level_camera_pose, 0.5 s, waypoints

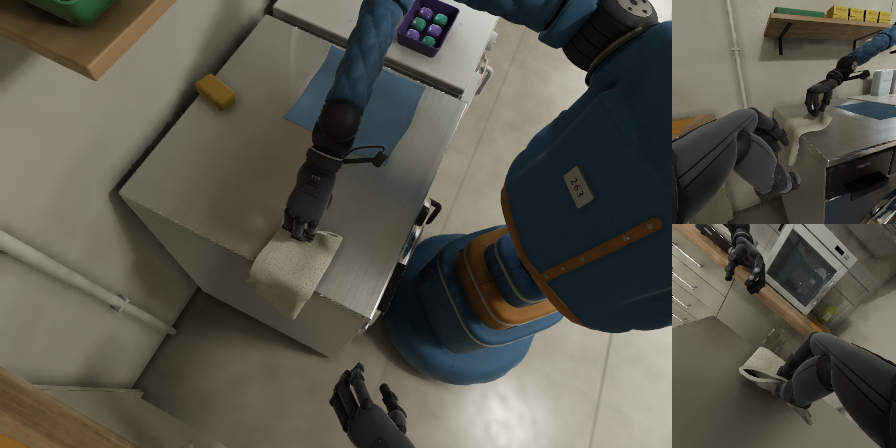R 14 720 289, -9 97 -21, -40 -23 -89, 0, tips 17 35 124, 24 52 125, 6 50 125, -13 48 121. L 123 704 20, 3 74 67, 84 34 -42, 42, tips 17 -18 124, 26 -76 124, 6 -76 124, -15 -76 121. Camera 1618, 9 92 39, 100 -9 0
R503680322491597479460477411000t500500500i500500500m500500500r500500500 L531676255503574567584534458042t500500500i500500500m500500500r500500500

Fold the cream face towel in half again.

R504680322491597479460477411000t505537482i498477489m500489494
